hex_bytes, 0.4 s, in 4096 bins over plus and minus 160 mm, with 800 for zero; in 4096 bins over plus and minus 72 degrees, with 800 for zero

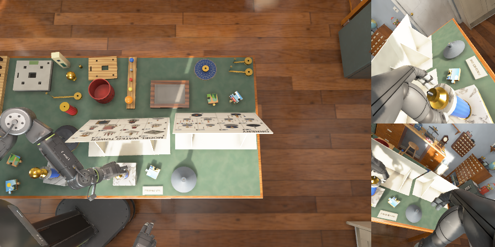R -144 919 -210, 0 100 0, 40 0 92, 72, tips 13 -4 105, 20 81 106, 6 82 105, -8 34 55, -18 33 50. L -306 1152 5, -1 100 0, -93 -1 -37, 55, tips 12 -7 104, 20 -75 105, 5 -74 105, -9 -35 52, -18 -34 46. Base. Camera 2115, 0 98 20, 100 0 0

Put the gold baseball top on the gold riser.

8008008008008008001AE8008008008008008008008008008008008008008008007D380C6307FF8007F25868008008007FB8298018018168078017FB80D808811822800800800
